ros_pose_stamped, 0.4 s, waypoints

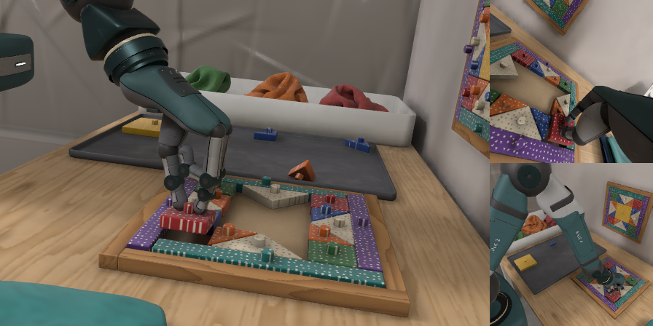R 499 -181 846, 5 -6 -100, 93 -37 6, 2, tips 15 33 124, 16 56 126, 7 44 68. Base. Camera 586 -661 1033, -7 96 -28, 99 10 9
pose: {position: {x: 0.4991, y: -0.1809, z: 0.8460}, orientation: {x: 0.826, y: 0.562, z: 0.003, w: 0.037}}
gripper: {position: 0.0024}
thumb: {thumb_x: 0.0154, thumb_y: 0.0329, thumb_z: 0.1244}
index: {index_x: 0.0163, index_y: 0.0564, index_z: 0.1262}
middle: {middle_x: 0.0067, middle_y: 0.0440, middle_z: 0.0682}
base: {forward: 0.0000, left: 0.0000, turn_left: 0.000}

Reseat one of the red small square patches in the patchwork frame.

pose: {position: {x: 0.4985, y: -0.1821, z: 0.8435}, orientation: {x: 0.827, y: 0.561, z: 0.002, w: 0.037}}
gripper: {position: 0.0000}
thumb: {thumb_x: 0.0161, thumb_y: 0.0391, thumb_z: 0.1229}
index: {index_x: 0.0170, index_y: 0.0505, index_z: 0.1238}
middle: {middle_x: 0.0067, middle_y: 0.0439, middle_z: 0.0688}
base: {forward: 0.0002, left: 0.0000, turn_left: 0.000}
